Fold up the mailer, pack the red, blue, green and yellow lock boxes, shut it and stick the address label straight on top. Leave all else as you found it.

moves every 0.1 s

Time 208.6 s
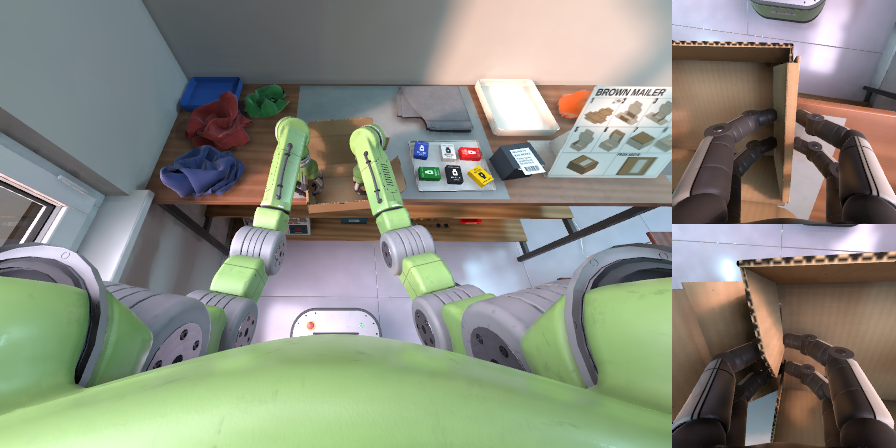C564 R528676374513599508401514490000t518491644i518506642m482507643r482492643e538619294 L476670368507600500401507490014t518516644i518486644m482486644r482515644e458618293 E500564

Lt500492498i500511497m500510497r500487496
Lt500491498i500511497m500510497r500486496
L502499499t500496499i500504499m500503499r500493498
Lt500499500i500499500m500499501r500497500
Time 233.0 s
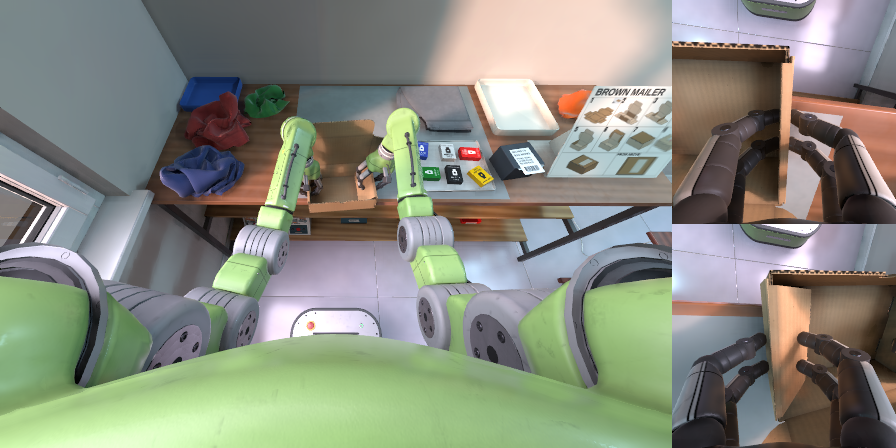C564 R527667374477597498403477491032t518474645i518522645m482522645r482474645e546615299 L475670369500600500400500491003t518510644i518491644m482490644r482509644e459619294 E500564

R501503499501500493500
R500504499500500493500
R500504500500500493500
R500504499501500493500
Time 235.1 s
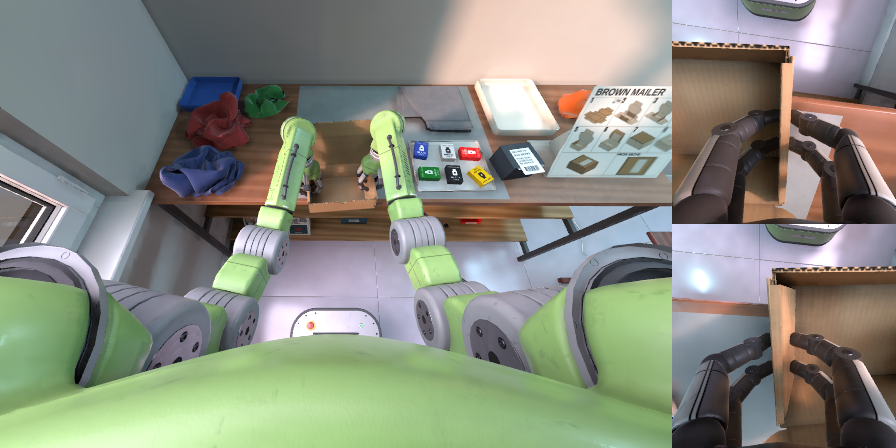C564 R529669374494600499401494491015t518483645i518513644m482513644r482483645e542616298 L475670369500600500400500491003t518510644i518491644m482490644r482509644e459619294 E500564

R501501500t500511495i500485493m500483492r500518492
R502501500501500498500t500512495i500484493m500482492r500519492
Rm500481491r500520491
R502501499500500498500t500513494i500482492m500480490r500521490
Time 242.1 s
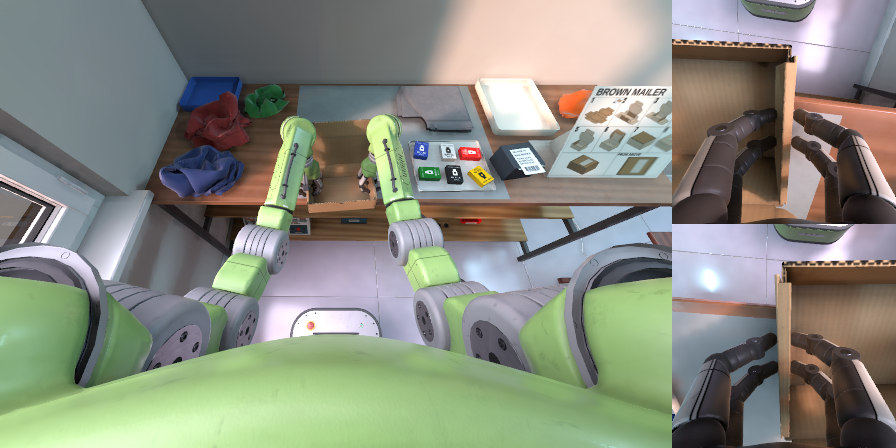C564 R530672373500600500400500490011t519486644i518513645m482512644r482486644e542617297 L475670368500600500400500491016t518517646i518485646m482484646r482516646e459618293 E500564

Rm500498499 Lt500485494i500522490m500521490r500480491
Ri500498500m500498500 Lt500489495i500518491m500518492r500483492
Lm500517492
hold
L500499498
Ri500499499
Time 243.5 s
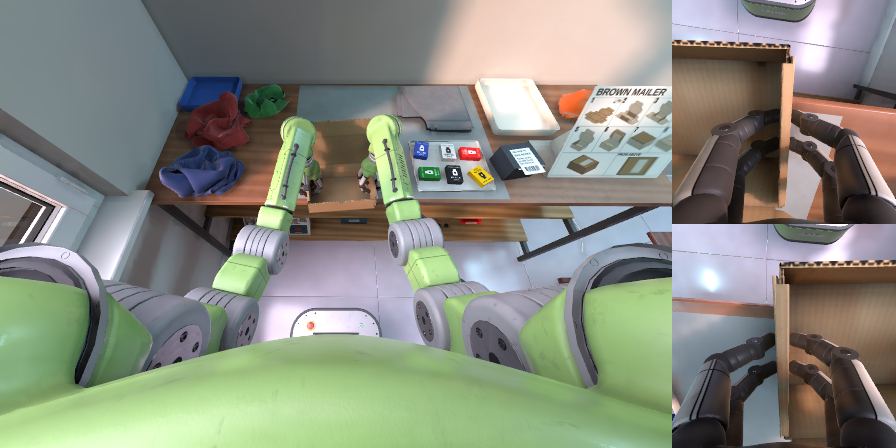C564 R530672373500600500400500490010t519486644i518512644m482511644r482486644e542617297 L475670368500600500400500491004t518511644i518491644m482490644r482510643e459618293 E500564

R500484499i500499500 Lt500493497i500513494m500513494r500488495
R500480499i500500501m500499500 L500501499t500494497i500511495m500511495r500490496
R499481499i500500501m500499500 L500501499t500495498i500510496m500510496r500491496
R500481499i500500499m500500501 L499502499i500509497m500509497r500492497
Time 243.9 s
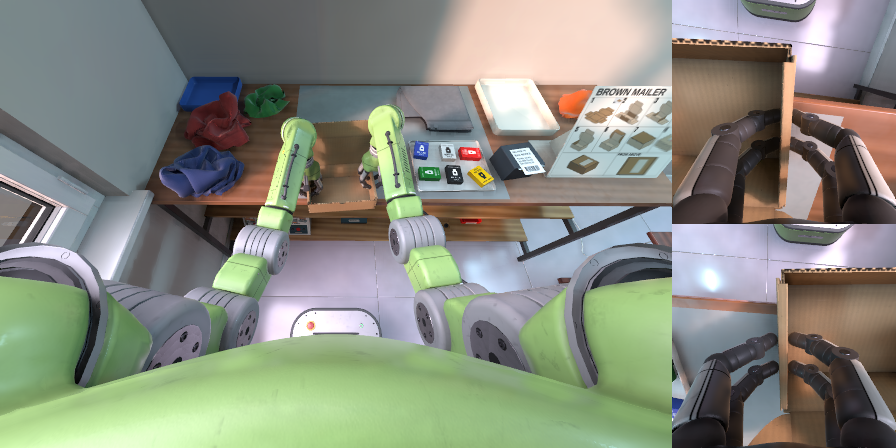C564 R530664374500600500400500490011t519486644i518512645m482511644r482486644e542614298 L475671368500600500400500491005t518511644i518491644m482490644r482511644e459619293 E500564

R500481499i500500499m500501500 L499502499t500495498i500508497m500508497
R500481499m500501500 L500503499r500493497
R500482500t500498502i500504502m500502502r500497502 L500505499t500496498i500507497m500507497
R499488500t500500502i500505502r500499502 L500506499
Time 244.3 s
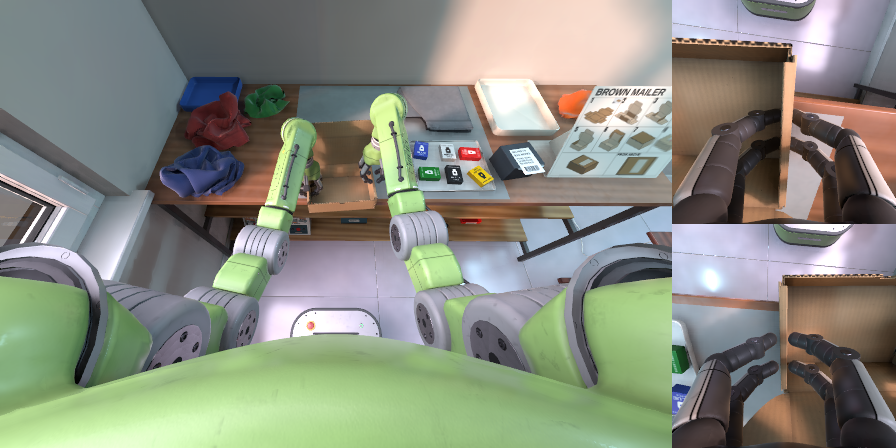C564 R530657374500600500400500490013t519485645i518514645m482513645r482485645e541611299 L475671369500600500400500491005t518512644i518491644m482490644r482511643e459619294 E500564

Rm500500502r500500502 L500506499r500494498
Rt500503501m500497501r500502501 L500507499m500506498
R500501500t500504500m500496500r500504500 L499508499i500506498
Rt500504500m500495500r500504500 L499508498
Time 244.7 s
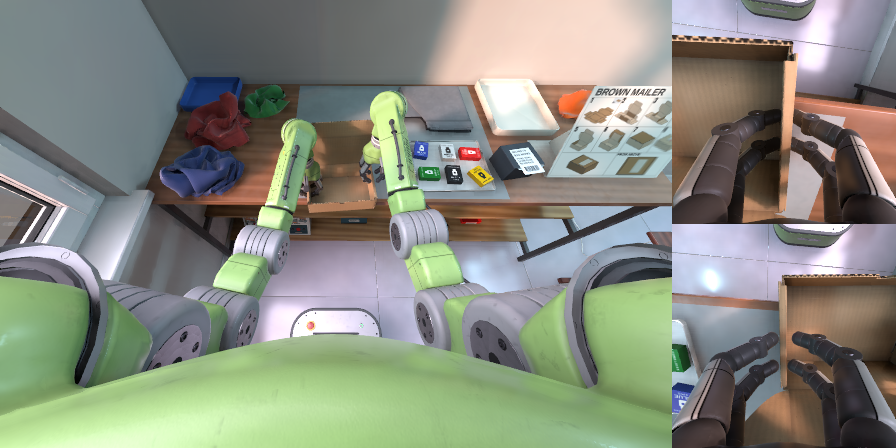C564 R530657374500600500400500490013t519488646i518517646m482511647r482487646e541610299 L475672369500600500400500491005t518512644i518491644m482490644r482511644e459619294 E500564

R500502499t500505500m500495500r500504500 L499507498
R500502499t500504500m500495500r500504500 L500507498
R500502499t500504500m500495500r500504500 L500508498
Rt500505500r500504500
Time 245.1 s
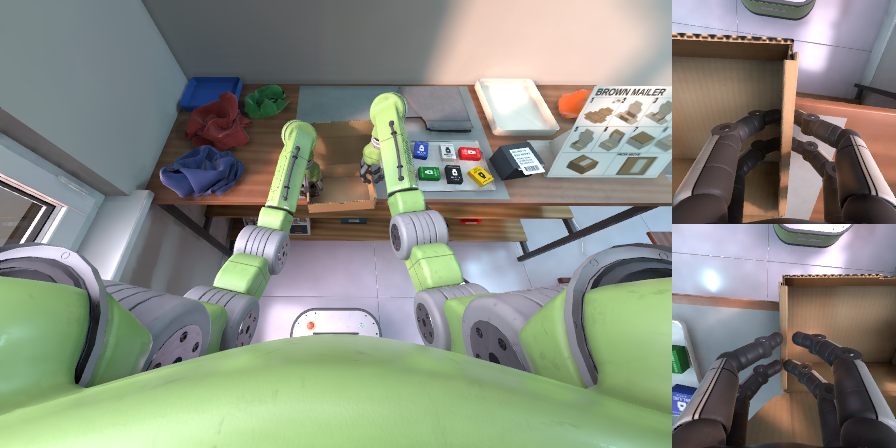C564 R530657374500600500400500490008t519493646i518517646m482506647r482491646e541610299 L475673369500600500400500491005t518512644i518491644m482490644r482511644e459619294 E500564

Rr500504500
Rr500505500
Rt500502499i500495499m500494498r500505498
Rt500506497i500488497m500487494r500512495
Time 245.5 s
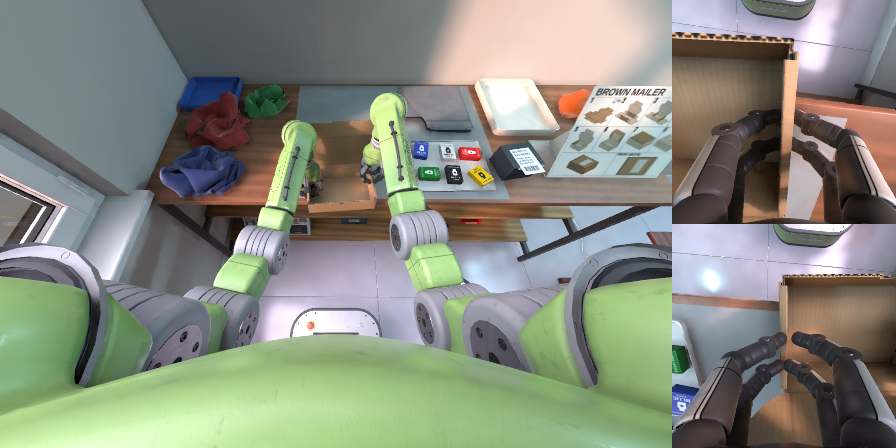C564 R530658374500600500400500490004t519496646i518516646m482506647r482493647e541610299 L475673369500600500400500491005t518512644i518491644m482490644r482511644e459619294 E500564

R499501499t500513493i500478491m500477487r500521488
R499503499t500519488i500472485m500468479r500531480
R500504499t500518489i500474485m500469479r500531480
R500503500
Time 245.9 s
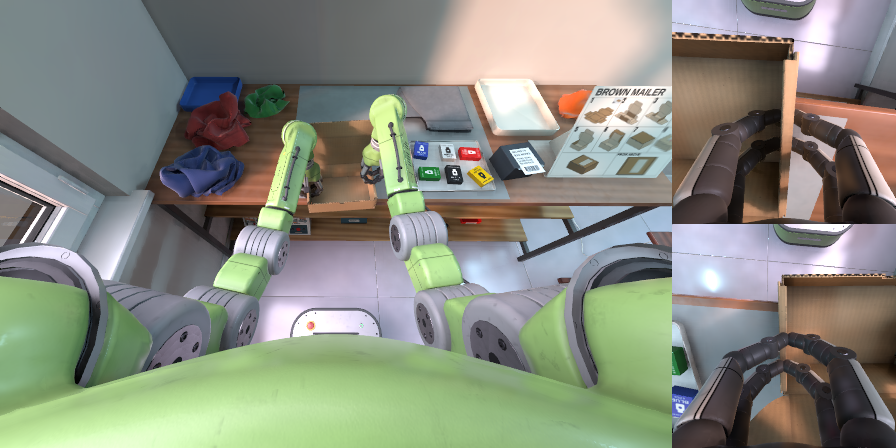C564 R530659374500600500400500490000t519500644i518510644m482504646r482494646e541611299 L475673369500600500400500491005t518512644i518491644m482490644r482511644e459619294 E500564

R500504500t500514492i500479489m500472483r500526485
R500505500t500510495i500485493m500478488r500520489
Rt500506497i500491496m500484492r500514493
Rt500502499i500497499m500490496r500508497
Ri500496499r500510496
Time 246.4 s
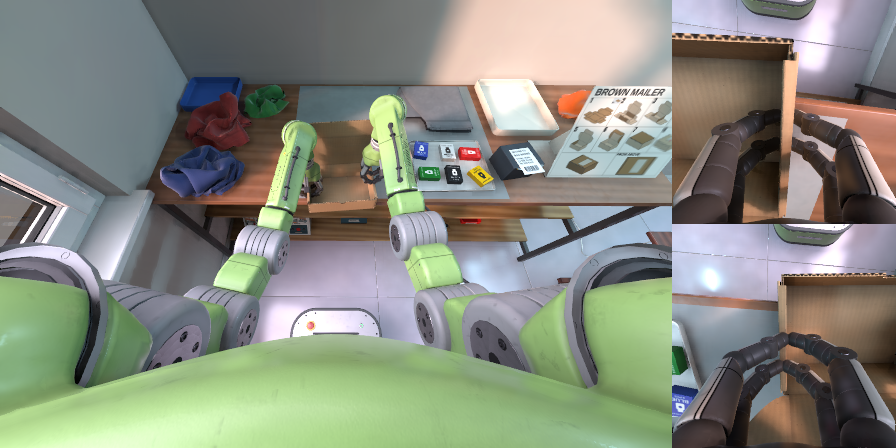C564 R530659374500600501400500490000t519499645i518511645m482503646r482492647e541611300 L475673369500600500400500491005t518512644i518491644m482490644r482511644e459619294 E500564

Rt500503498i500494498m500488495r500511495
Rt500504498i500492497m500487494r500513494
Rt500505498i500491497m500486494r500515494
Rt500506497i500490496m500485493r500516493 L499505498
Rt500507497i500489495m500483492r500517492
Rt500508496i500487494m500482491r500518491 L499506498
Rt500509495i500486494m500481490r500519490
Ri500485493m500480489r500521489
Rt500510495i500484493m500478489r500522489 L499507498
Rt500511494i500483492m500477488r500523488
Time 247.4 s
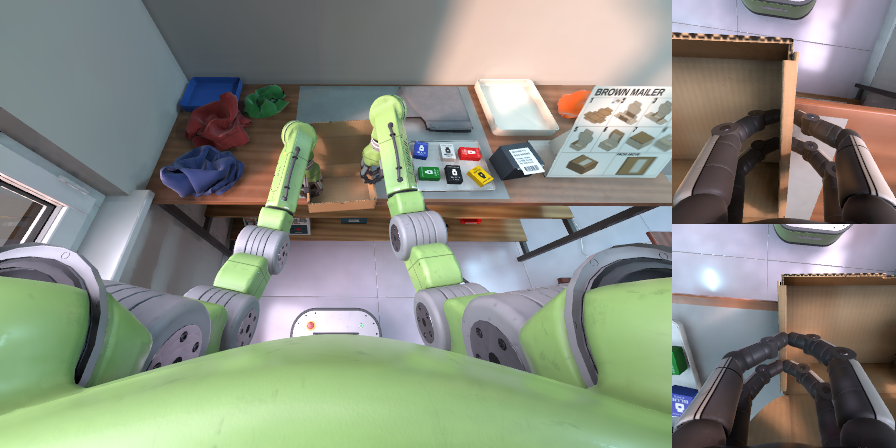C564 R530659374499600501400500490000t519499645i518510645m482503646r482493646e541611300 L475673369500600500400500491005t518512644i518491644m482490644r482511644e459619294 E500564

Rt500512493i500482491m500476486r500524487 L499507498
Ri500481490m500475485r500525486 L499507498
Rt500514492i500480489m500474484r500526485
Ri500479489m500473484r500527485
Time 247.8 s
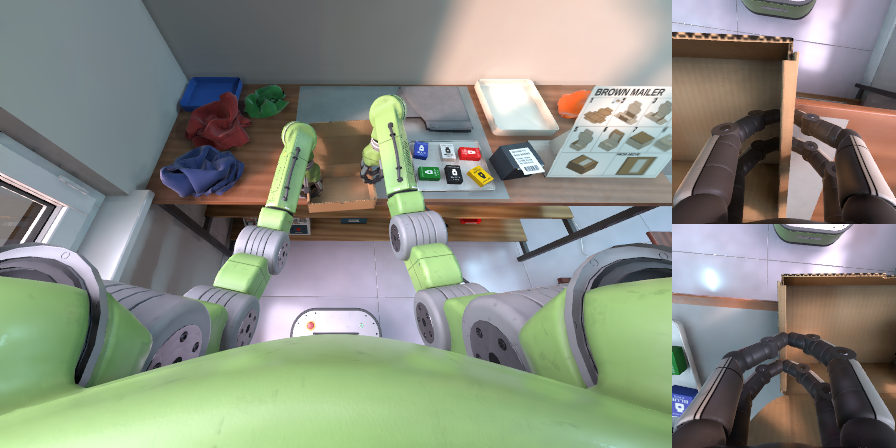C564 R530659374499600501400500490000t519500644i518510644m482503646r482493646e541611300 L475674369500600500400500491005t518512644i518491644m482490644r482511644e459620294 E500564

Rt500515491i500478488m500472482r500528483e500508500
Rt500516490i500477487m500471481r500529482
Rt500517490i500476487m500470481r500530482
Ri500475486m500469480r500531481 Lt500498500i500504499m500504499r500495499
Rt500517489r500532480 Lt500500501i500502500m500501500r500498500
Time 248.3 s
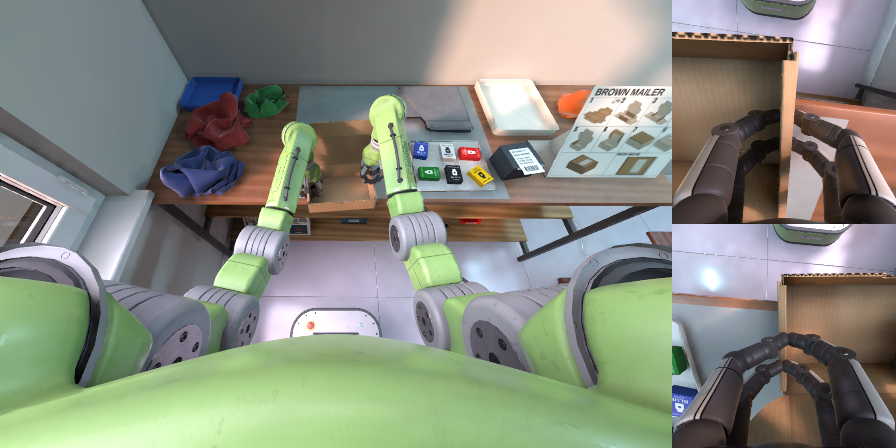C564 R530659374499600501400499490000t519500644i518510644m482503646r482493646e541612300 L475674369500600500400500491005t518512644i518491644m482490644r482511644e459620294 E500564

Rm500469479 Lt500501501i500499500m500499501r500500501
Li500499500m500498500r500501500
Lt500501500i500499500m500498500r500502500
Lt500502500i500499500m500499500r500502500
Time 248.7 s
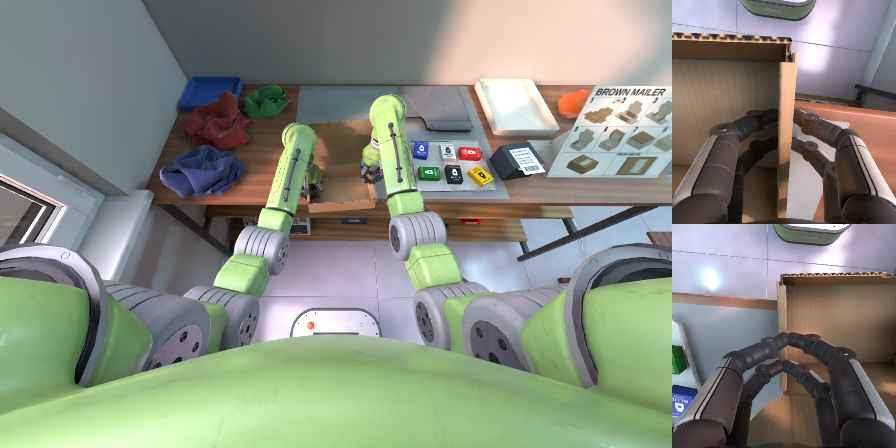C564 R530659374499600501400499490000t519500644i518510644m482503646r482493646e541612299 L475675369500600500400500491008t518513645i518488645m482488644r482512644e459620294 E500564

Lt500500501i500501501m500501501r500500501
Lr500500501
hold
L500500499t500499500
Li500502499m500502499r500499500
Lt500499500m500502500
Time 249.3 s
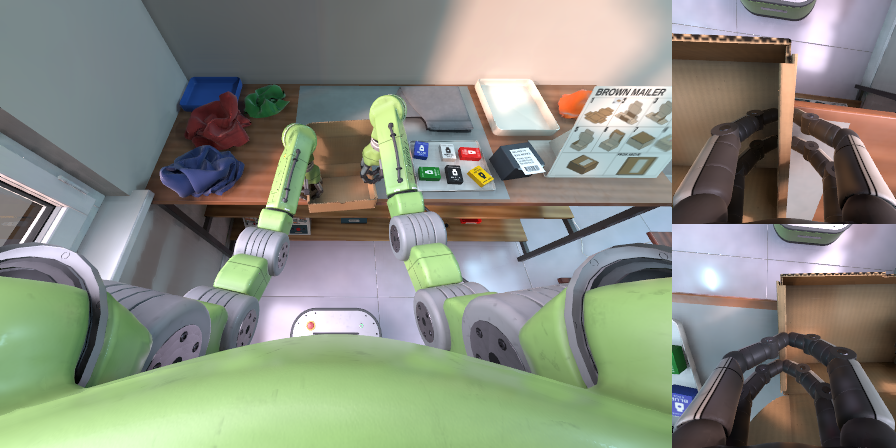C564 R530659374499600501400499490000t519500644i518510644m482503646r482493646e541612299 L475675368500600500400500491008t518513646i518488646m482488645r482513645e459620293 E500564

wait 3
L500500500
Li500501500
Lt500501500i500500501m500499500r500500501
L501500499i500498501m500498500r500501501
Lt500502501i500498501m500498501
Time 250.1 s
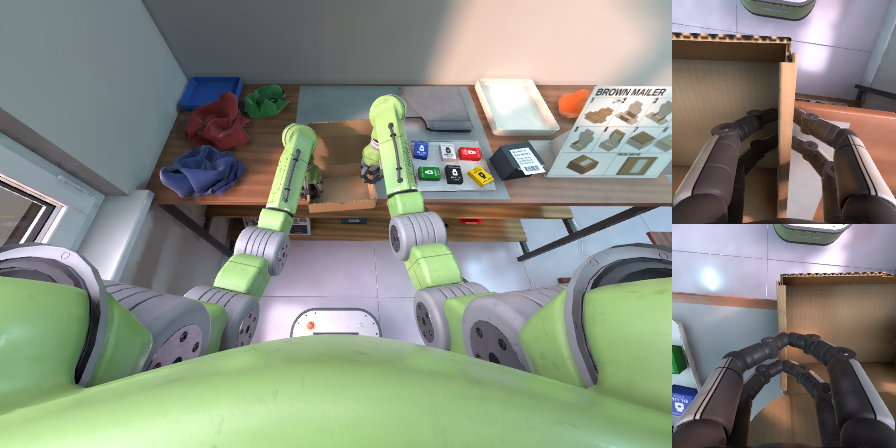C564 R530659374499600501400499490000t519500644i518510644m482503646r482493646e541612299 L475675368500600500400500491009t518513646i518488646m482487646r482513646e459620293 E500564

Li500497501m500498501r500502501
Li500498500
Lm500499500
hold
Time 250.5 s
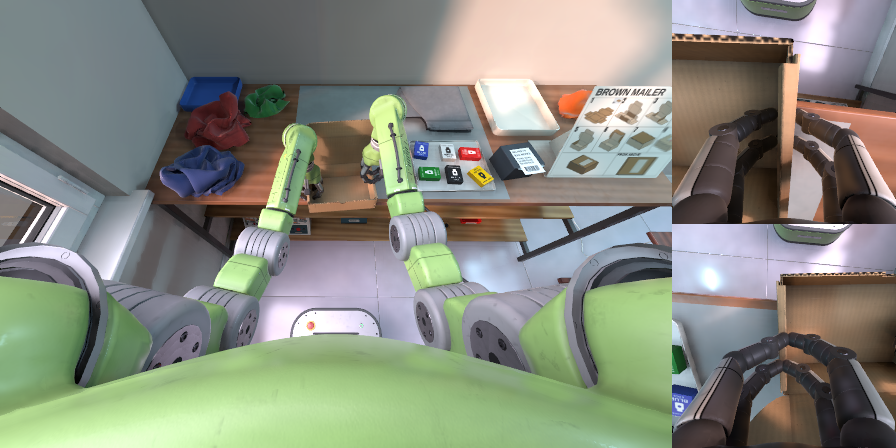C564 R530659374499600501400499490000t519500644i518510644m482503646r482493646e541612299 L475675368500600500400500491013t518514647i518485647m482485647r482514647e459620293 E500564

hold
L500499499505500500500i500501500
L500498498509500500500
L500497497512500501500m500501500
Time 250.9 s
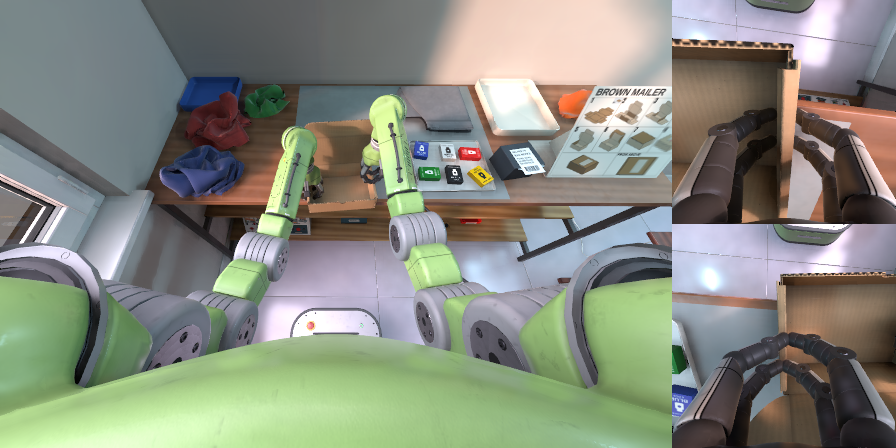C564 R530659374499600501400499490000t519500644i518510644m482503646r482493646e541612299 L475675368500600504400501491014t518514647i518485647m482484647r482515647e459622289 E500564

L500497498512500501500
L500497498512499501500
L500498498512499500500
L500498497512500500500i500502499m500502499
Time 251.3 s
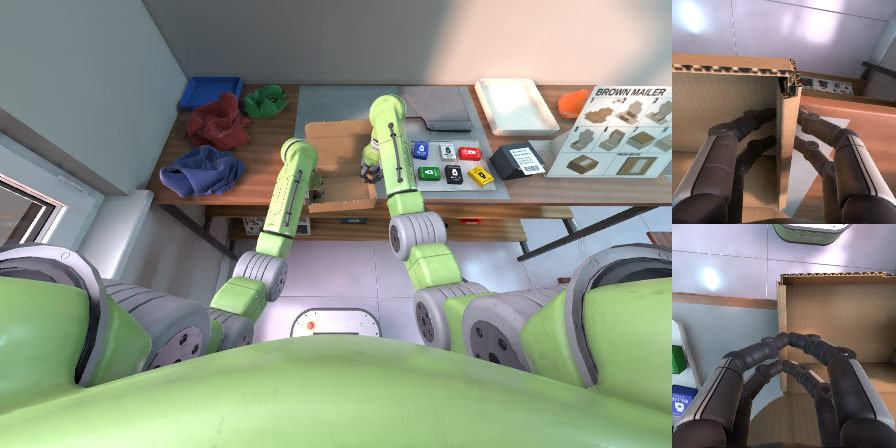C564 R530659374499600501400499490000t519500644i518510644m482503646r482493646e541612299 L475674368499598521401501490014t518514647i518484647m482484647r482515647e458628280 E500564

L500498497512500501500i500503499
L500499497513500501500m500503499
L500499497513500500500
L500499497513500500500
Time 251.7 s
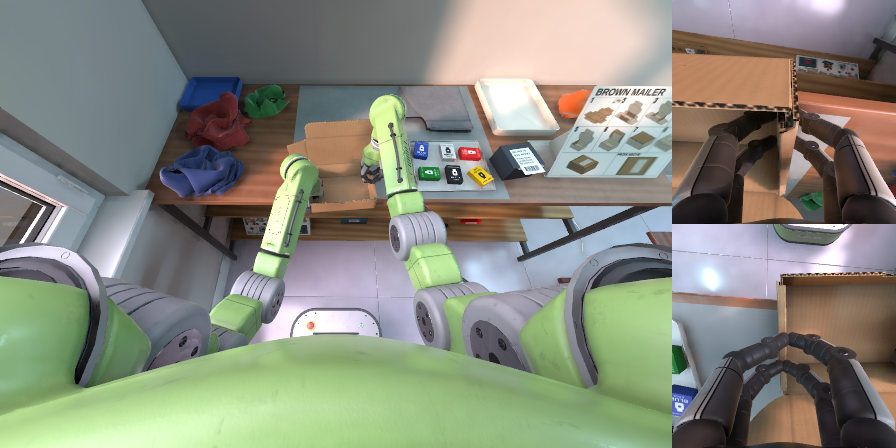C564 R530659374499600501400499490000t519500644i518510644m482503646r482493646e541612299 L475673368498592538400502491014t518514647i518485647m482485647r482515647e456632270 E500564

L500498497513499501500
hold
L500499499503500500500
Li500503500
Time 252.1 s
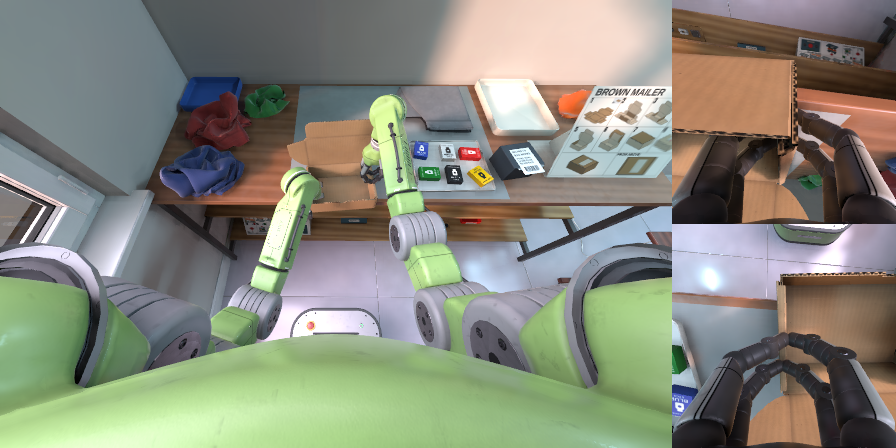C564 R530659374499600501400499490000t519500644i518510644m482503646r482493646e541612299 L475673367498586551401503490013t518515647i518485647m482486647r482515647e455635264 E500564

Li500503500
R500502496 Li500503499
R498491492
R495480488
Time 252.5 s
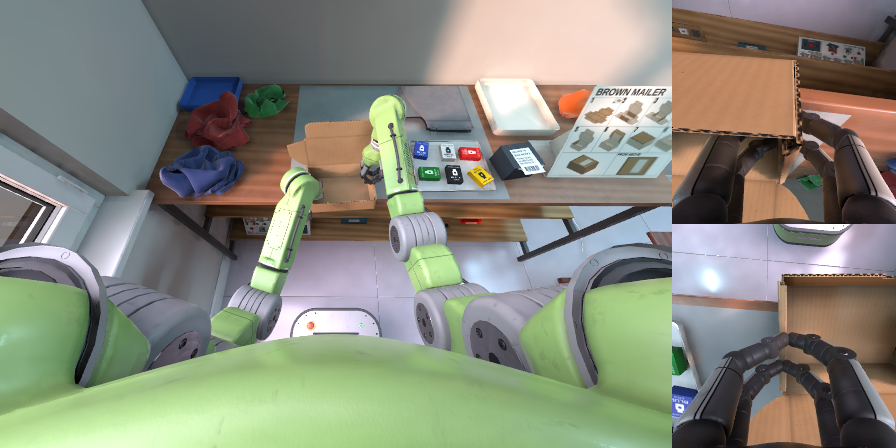C564 R530658373500600500400500490000t519500644i518510644m482503646r482493646e541612298 L475673367498586551401503490012t518515647i518487647m482486646r482515647e455635263 E500564

R487478490502499506500 Lt500499499m500499500
R480487494504498512500t500517490i500474486 Li500501499m500499500
R476493497505497515500r500532480 Lr500498499
R472496498505497516500m500471480 Lt500494498
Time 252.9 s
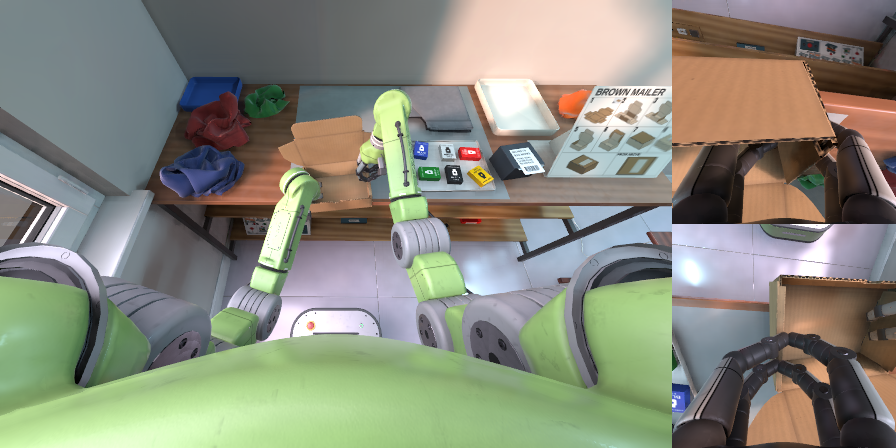C564 R524651371487599506401488489000t519500644i518510644m482495642r482487649e542611295 L474673367497586551401502490018t518521648i518487646m482486646r482521648e454635263 E500564

R470497498505497516500t500515491i500477488m500480487r500537479 Lt500493498m500501500
R468498497504496517500t500511493i500482491m500491494r500536482 Lt500491497m500503499r500489497
R465499496504495518500t500507496i500488495m500504504r500534486 Li500501500
R462501497504495519500t500503499i500495498m500513509r500530489
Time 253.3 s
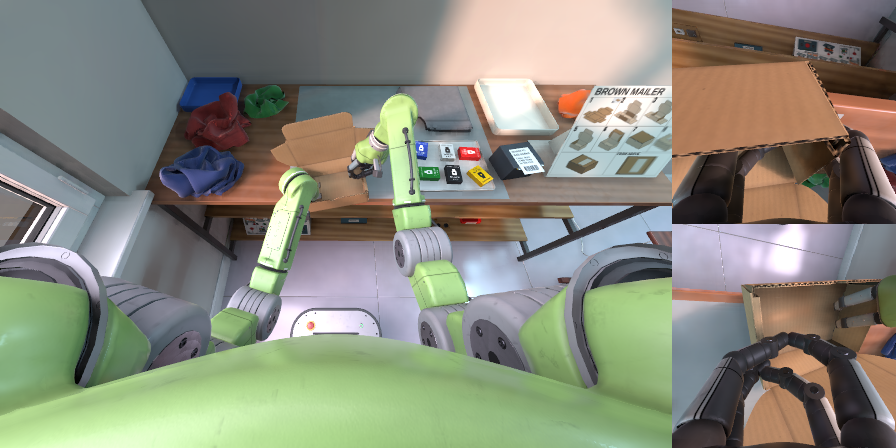C564 R513648371467593513406469484000t519499644i518510645m482484635r482480651e543615291 L474672367497586551401503490018t518521648i518488645m482488646r482524648e454635263 E500564

R467503502504496516500t500502499i500496499m500512508r500524491 Lt500493498i500502500
R469502505505497514500t500504499i500495498m500505504r500522491 Li500504499
R469503506505498514500t500505498i500493497m500496498r500519492
R469504506505498514500t500506497i500491496m500493496r500519491 L500499498
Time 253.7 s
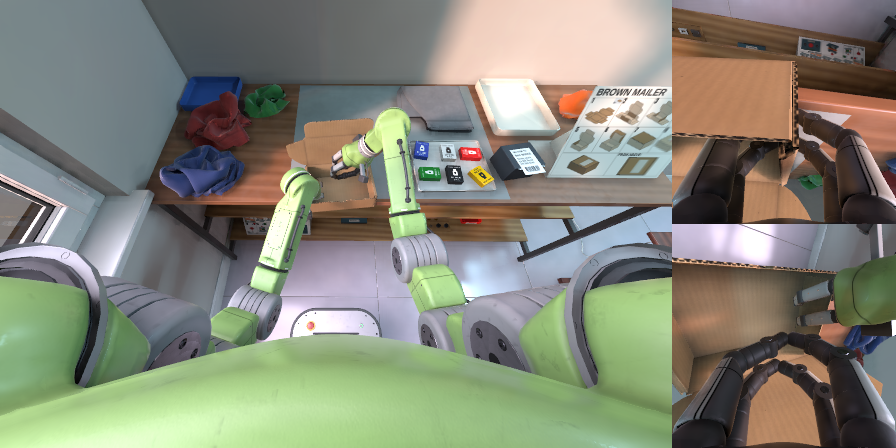C564 R499649372448584516415452478000t519499645i518511645m482499644r482489648e543618289 L475673367498586551401503490012t518515646i518488646m482488646r482515646e455635263 E500564

R469504507505498513500t500507497i500490496m500491496r500520491
R468505507505498513500t500508496i500489495m500490495r500521490
R468505507505499513500t500508495i500487494m500488494r500522489
R470505506504499512500t500509495i500486494m500487493r500523488
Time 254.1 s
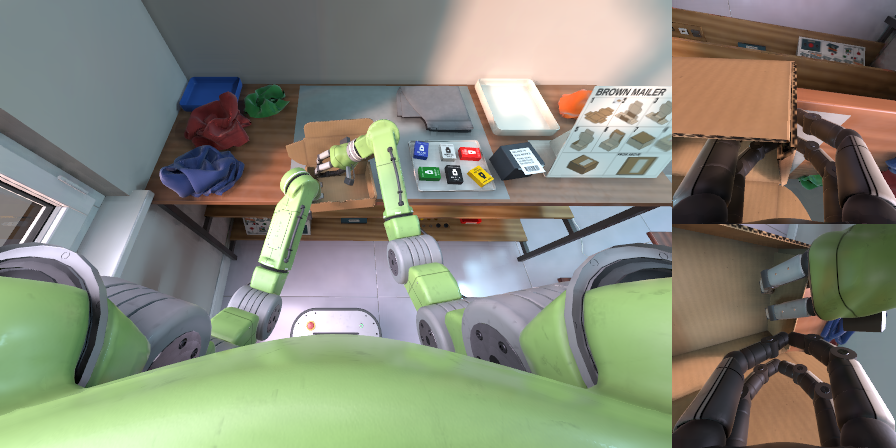C564 R486651376433572519426439472000t519500645i518511645m482499644r482490648e541621289 L475673367498586551401503490011t518515646i518488646m482488646r482515646e455635263 E500564

R475505503503499508500t500510494i500485493m500486492r500524487
R481504500i500484493m500485492r500526487
R484505499t500511494i500483492m500484491r500527486
R486503499t500512493i500481491m500483490r500528485
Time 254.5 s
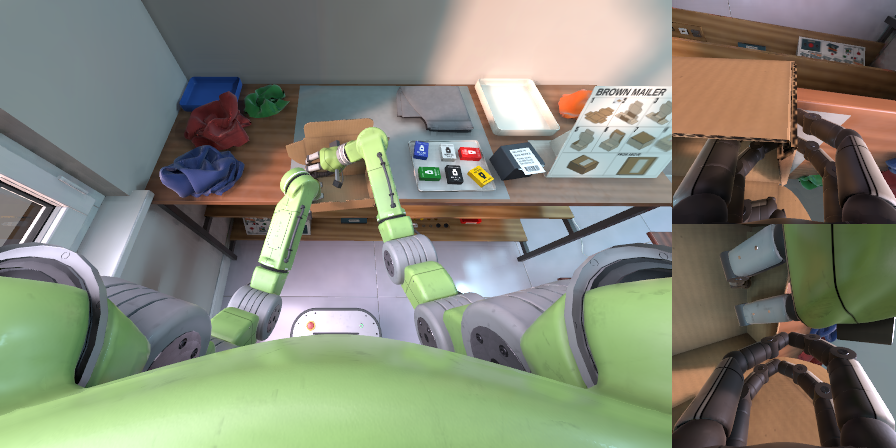C564 R477653377429567520430435470000t519500645i518510645m482499643r482490648e539622290 L475673367498586551401503490011t518515646i518488646m482488646r482515646e455635263 E500564

R491502499t500513493i500480491m500482490r500529484
Rt500514492i500479490m500481489r500530483
Ri500478489m500480488r500531482
Rt500515491i500477488m500479487r500532481
Rt500516490i500476487m500478486r500533480
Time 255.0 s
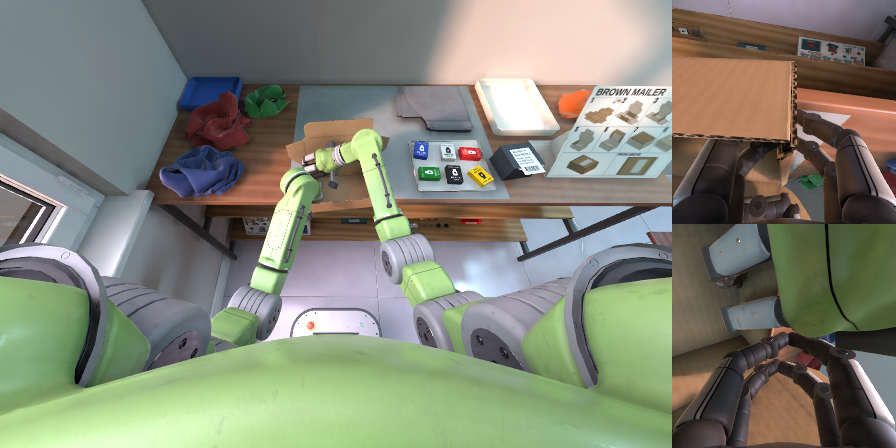C564 R474654377428567521430435470000t519500645i518510645m482499643r482490648e538622290 L475673367498586551401503490011t518515646i518488646m482488646r482515646e455635263 E500564

R500501499t500517490i500475486m500477485r500534479
R501502499t500518489i500474485m500476484r500535478
R501502499m500475484
R501502499r500535477
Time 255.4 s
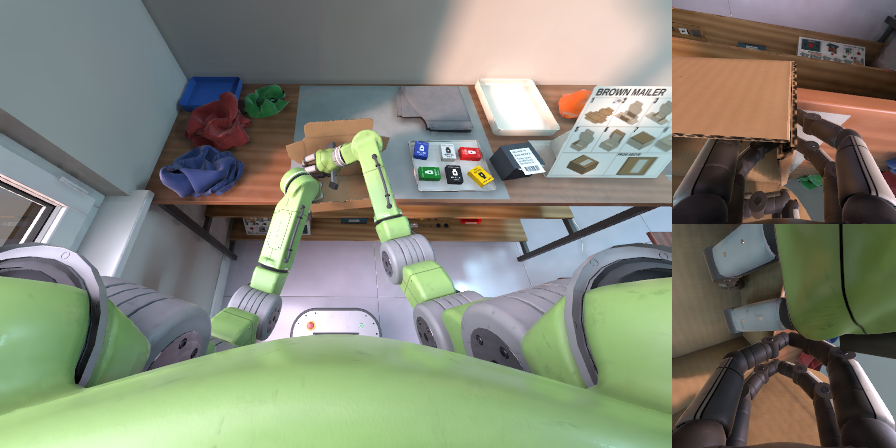C564 R475655377428567521430435470000t519500645i518510645m482498643r482490648e538623290 L475673367498586551401503490011t518515646i518488646m482488646r482515646e455635263 E500564

R501503499
R501503499
R501503499
R501502499
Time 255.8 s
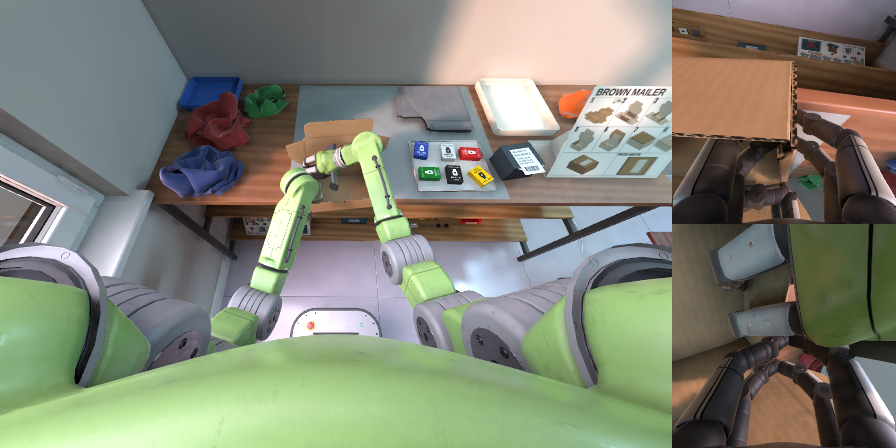C564 R475656377428567521430435470000t519500645i518510645m482498643r482490648e538623289 L475673367498586551401503490011t518515646i518488646m482488646r482515646e455635263 E500564

R501502499
R500503499
R500502499
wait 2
R500503499
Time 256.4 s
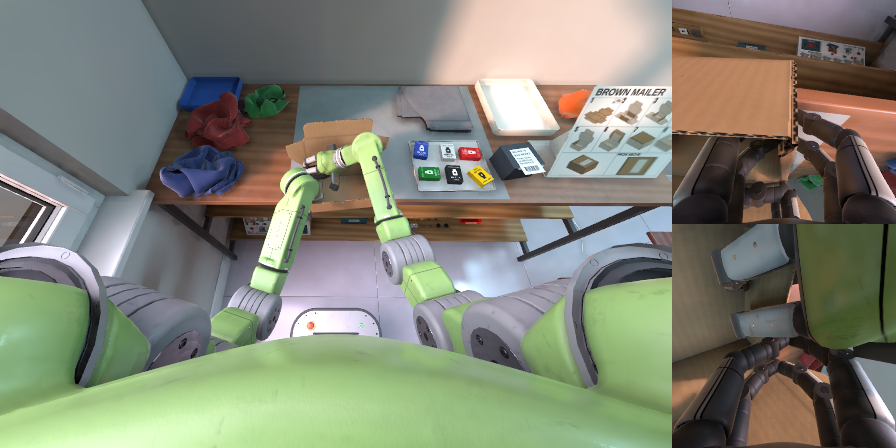C564 R475657377428567521431435470000t519501644i518510645m482498643r482490648e538623290 L475673367498586551401503490011t518515646i518488646m482488646r482515646e455635263 E500564

R500504499
R500504499
R500505499
R500505499
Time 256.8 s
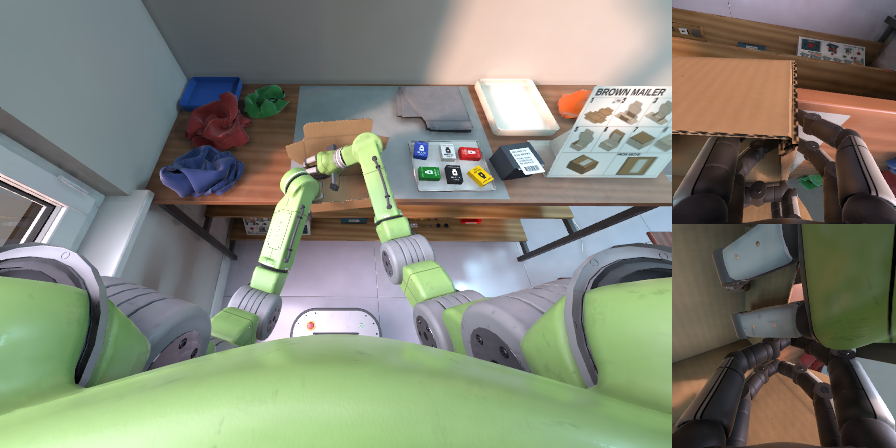C564 R475657377428567521431434470000t519502644i518511645m482498643r482490648e538623290 L475673367498586551401503490011t518515646i518488646m482488646r482515646e455635263 E500564

R500506499t500515490
hold
R499506499
R499507499t500514491
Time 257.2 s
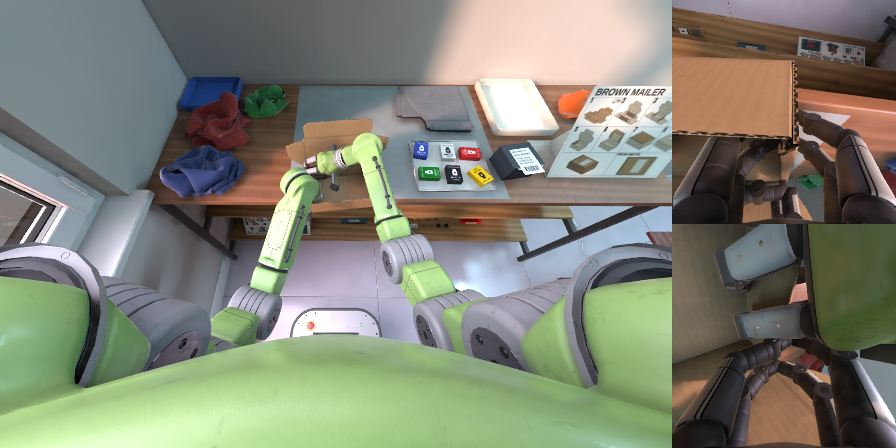C564 R475658377428566520431434470000t519503643i518512645m482498643r482490648e538623290 L475673367498586551401503490011t518515646i518488646m482488645r482515646e455635263 E500564

R499507499
R500507499i500471484
hold
hold
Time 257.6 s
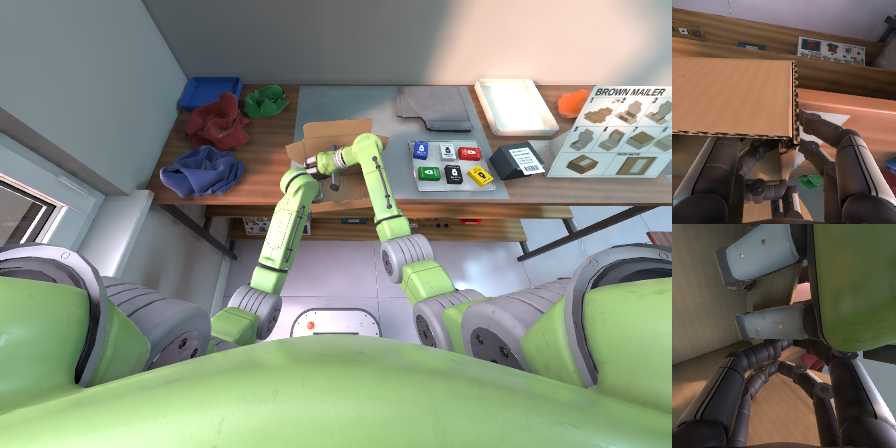C564 R475658378428566520431434470000t519504642i518513645m482498643r482490648e538623291 L475673368498586551401503490011t518515646i518488646m482488645r482515646e454635264 E500564

hold
hold
R499507499t500520486i500461475m500467474r500544467
R499508499t500521485i500459473m500465472r500546464
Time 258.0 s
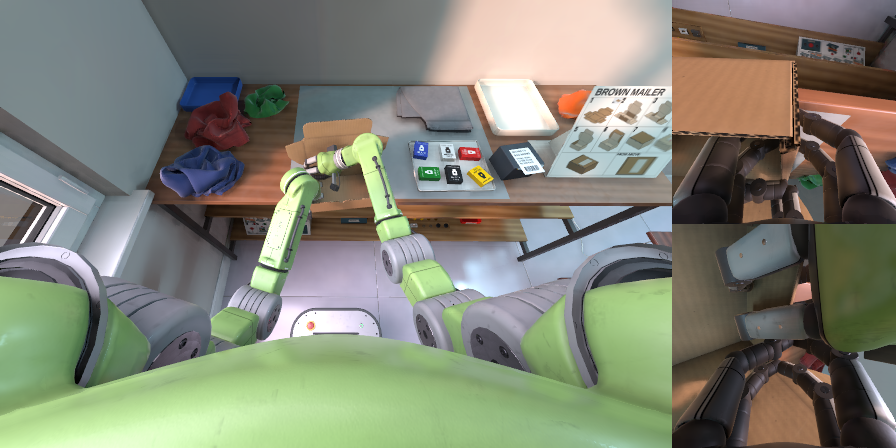C564 R475658378428566520431434470000t519504642i518513645m482498643r482490648e538623291 L475673368498586551401503490011t518515646i518488646m482488645r482515646e455635264 E500564

Rt500521484i500459472m500465471r500547463
R499508498
R499509498
R499509498t500520485
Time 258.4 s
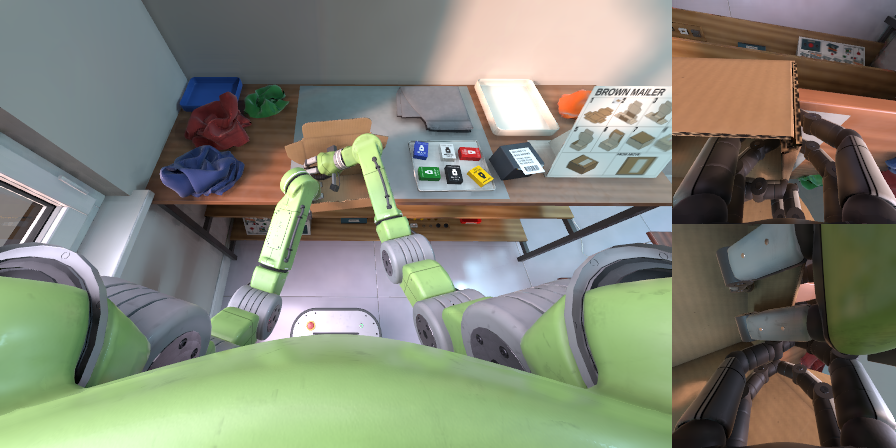C564 R475659378428566521431434470000t518506641i518514645m482498643r482490648e538623291 L475673367498586551401503490011t518515646i518489646m482488645r482515646e455635264 E500564

R499509498
R499510498
R499511498t500519486
hold
Rt500518487
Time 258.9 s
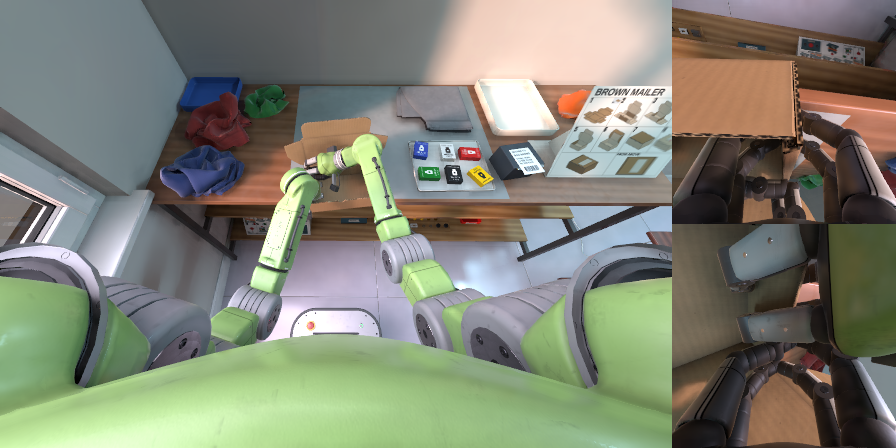C564 R475659378428566520431434470000t518507640i518514645m482498643r482490648e538623291 L475673368498586551401503490011t518516646i518489646m482488645r482515647e454635264 E500564

Ri500457471
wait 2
Lt500496499i500509496m500506498r500492497
Lt500491497i500517492m500513495r500486495
Lt500486495i500523488m500519491r500479491
Lt500487494r500479490
Lt500486494i500518490r500478490
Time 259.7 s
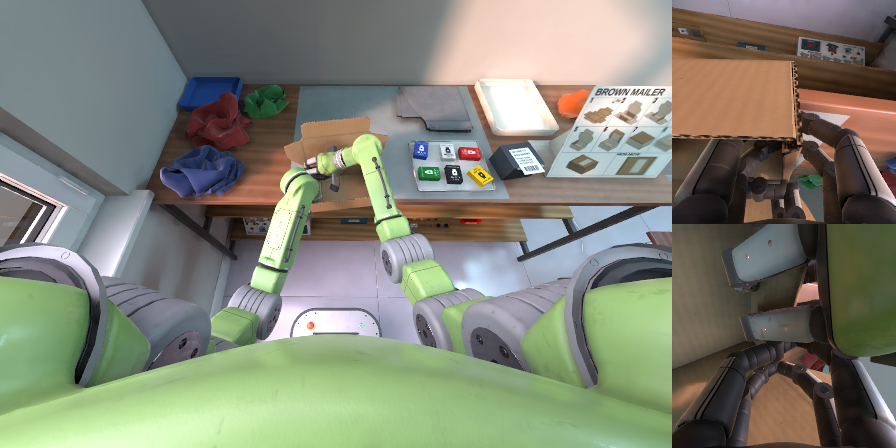C564 R475659378428566520431434470000t518507640i518514645m482498643r482490648e538623291 L475673368498586551401503490004t518514646i518494644m482494644r482514646e455635264 E500564

hold
hold
L500499499
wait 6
Lt500487495r500479491
hold
Lt500494498i500509496m500508497r500489496
L499499500t500500499i500501500m500501500r500499500
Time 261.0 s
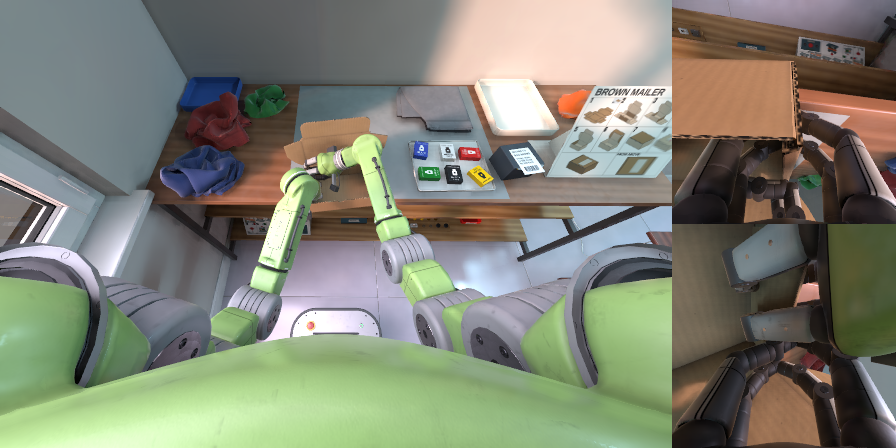C564 R475659378428566520431434470000t518507640i518514645m482498643r482490648e538623291 L475673368498586551401503490004t518514646i518493644m482493644r482514646e454635264 E500564

Lt500501500i500499500m500499500r500501500
Lt500502500i500499500m500499500r500502500
Li500498499m500498499r500502499
hold
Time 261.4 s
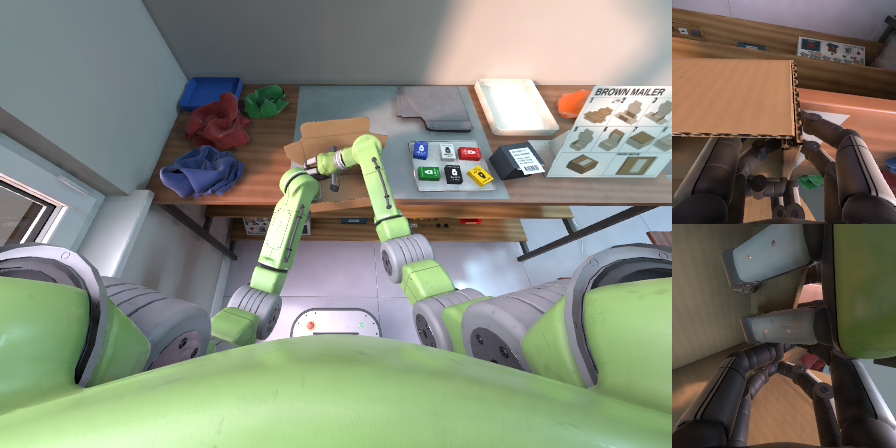C564 R475659378428566520431434470000t518507640i518514645m482498643r482490648e538623291 L475673368498586551401503490009t518516646i518491644m482491644r482516646e454635264 E500564

Lt500501499
Lt500500499
Lt500505500i500493501m500492501r500504500
Li500491502m500490502r500505501
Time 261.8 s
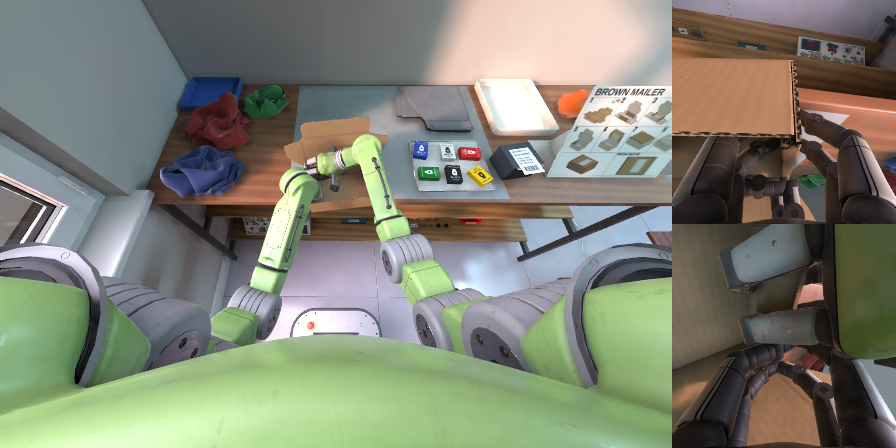C564 R475659378428566520431434470000t518507640i518514645m482498643r482490648e538623291 L475673368498586551401503490015t518518646i518487644m482487644r482518646e454635264 E500564

Lt500505501i500490502m500490502
Li500493502
Lm500496501
R499507498 Lr500501500
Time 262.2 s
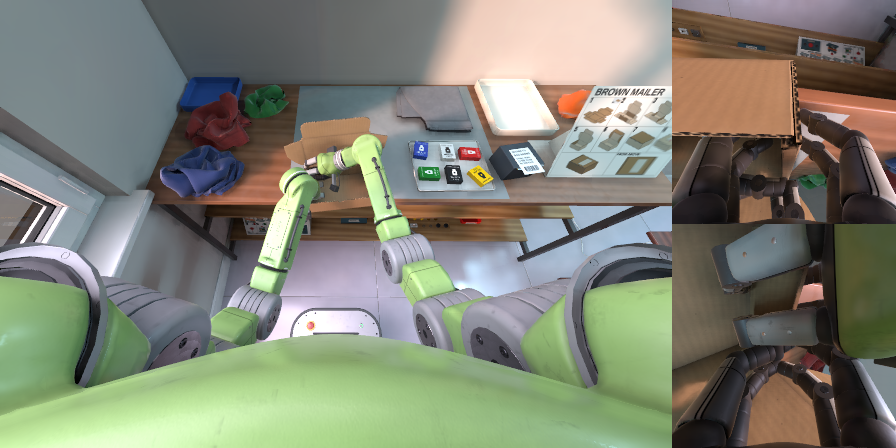C564 R475659378428566520431434470000t518507640i518514645m482498643r482490648e538623291 L475673368498586551401503490026t518522647i518479646m482479646r482521647e454635264 E500564

R499505498
R499504498 Li500499500
R499503498
R499502498
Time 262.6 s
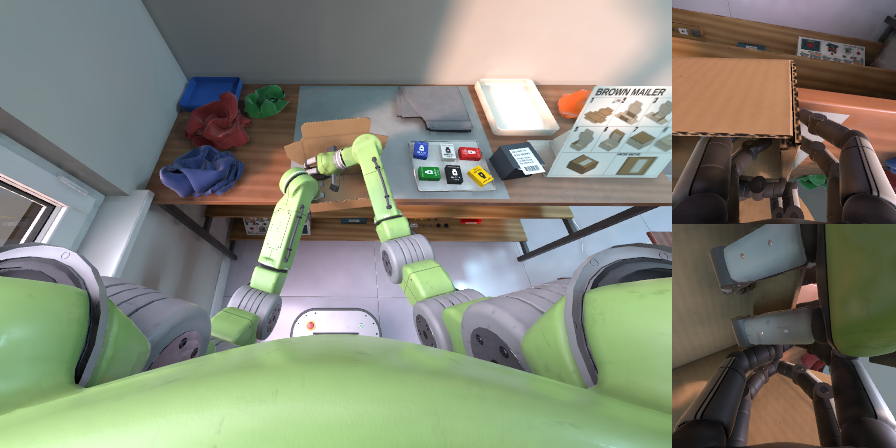C564 R475659377428566520431434470000t518506641i518514645m482498643r482490648e538623290 L475673367498586551401503490027t518522647i518478646m482478646r482522647e454635263 E500564

R499500499
R499499499t500520485
R499498499 L500500499
R500496498
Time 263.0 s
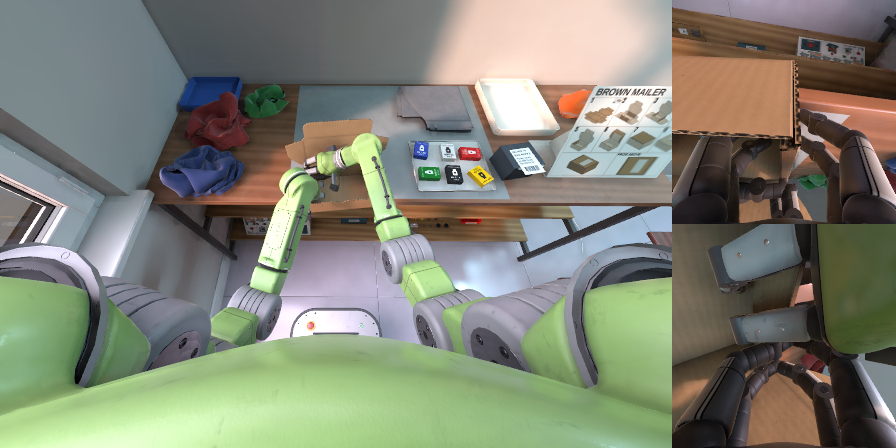C564 R475658377428567520430435470000t518504642i518513645m482498643r482490648e538623290 L475673367498586551401503490027t518522647i518478646m482478646r482522647e455635263 E500564

R500494498
R501493499
R501494499
R501494499
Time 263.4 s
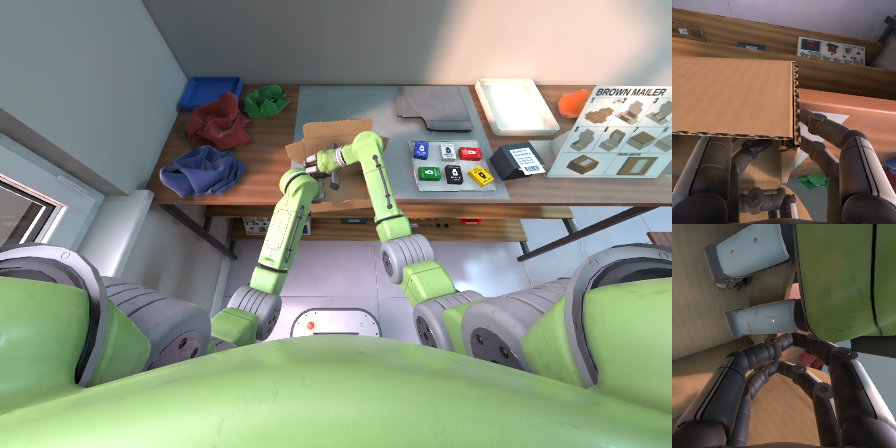C564 R475656377428567521430435470000t518504642i518513645m482498643r482490648e538623290 L475673367498586551401503490027t518522647i518478646m482478646r482522647e455635263 E500564

R501495498
hold
hold
hold
R513490496t500517488i500465479m500471479r500541471
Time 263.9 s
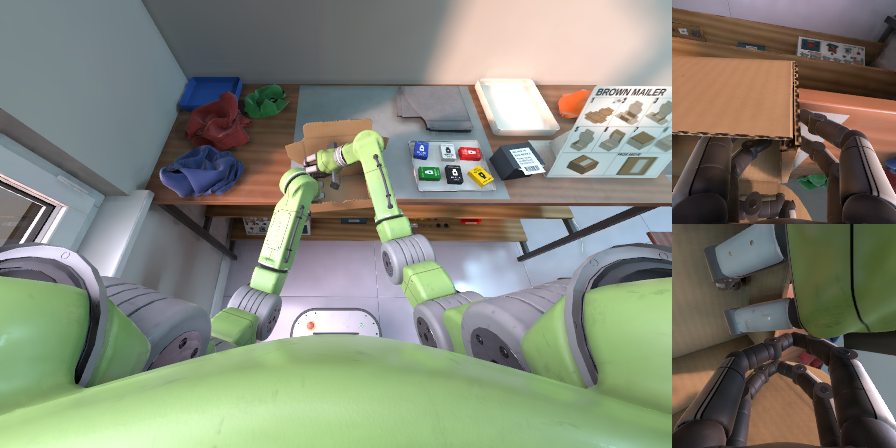C564 R475655377428567521430435470000t518504642i518513645m482498643r482490648e538623290 L475673367498586551401503490027t518522647i518478646m482478646r482522647e455635263 E500564

R526481493t500512493i500473486m500478486r500533479
R533477491t500508496i500479490m500484491r500528485
R533479490500501500500t500507496i500481491m500486492r500525486 L500499499
R531485492497506498500t500503498i500485494m500491496r500520490
